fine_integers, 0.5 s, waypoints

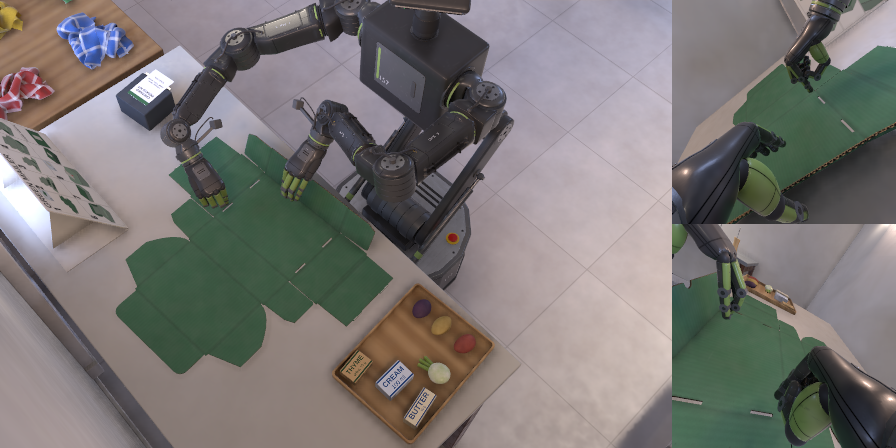R 579 -161 829, -8 29 -95, 23 94 26, 0, tips 21 44 80, 17 47 124, 6 44 74, -10 40 66, -22 39 59. L 408 -60 857, 7 -1 -100, -100 -6 -7, 83, tips 15 2 125, 21 -96 127, 4 -96 125, -12 -97 121, -28 -96 106. Base. Camera 1107 772 2506, -36 -35 -87, -71 70 1
57900,-16091,82924,-3251,-29805,-4249,0,2101,4407,8020,1732,4698,12426,613,4370,7442,-999,3973,6638,-2213,3905,5931,40754,-5963,85653,-22566,21164,-902,8256,1510,160,12465,2054,-9587,12711,431,-9604,12535,-1230,-9668,12150,-2800,-9629,10647,0,0,0

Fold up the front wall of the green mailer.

57886,-16149,82987,-3263,-29817,-4251,0,2053,4373,8029,1750,4838,12439,594,4321,7457,-1001,3973,6628,-2212,3906,5922,40694,-5922,85459,-22544,21186,-892,7726,1502,-272,12446,2054,-8766,12561,442,-9091,12536,-1230,-9168,12150,-2801,-8969,10926,17,0,-1
